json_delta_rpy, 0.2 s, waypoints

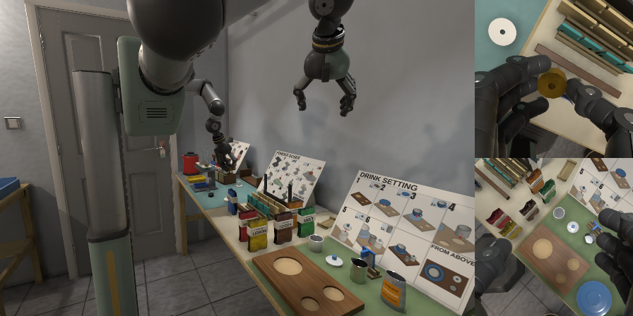R 414 -424 1319, 45 45 -77, 71 -71 0, 79, tips 0 -49 145, 23 47 146, 0 47 147, -23 48 147. L 423 177 1032, 39 4 -92, 42 -90 14, 22, tips 0 19 145, 23 -12 144, 0 -21 147, -23 -11 144. Base. Camera -33 -860 1296, 42 89 -19, 90 -43 -1

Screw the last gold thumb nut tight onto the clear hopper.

{"right": {"position": {"x": 0.4, "y": 0.3, "z": 1.7}, "rotation": {"roll": -0.2, "pitch": 0.0, "yaw": 0.0}, "thumb": {"thumb_x": 0.0, "thumb_y": 0.2, "thumb_z": -0.1}, "ring": {"ring_x": 0.0, "ring_y": -0.1, "ring_z": 0.0}}, "left": {"position": {"x": 1.8, "y": 56.2, "z": 26.2}, "rotation": {"roll": -0.5, "pitch": -6.2, "yaw": 5.5}, "grip": 0.06, "thumb": {"thumb_x": 0.0, "thumb_y": -7.6, "thumb_z": -2.5}, "index": {"index_x": 0.0, "index_y": -0.2, "index_z": 0.0}, "middle": {"middle_x": 0.0, "middle_y": 14.5, "middle_z": -4.5}, "ring": {"ring_x": 0.0, "ring_y": -0.2, "ring_z": 0.0}}, "base": {"forward": 0.1, "left": 0.0, "turn_left": 0.0}}
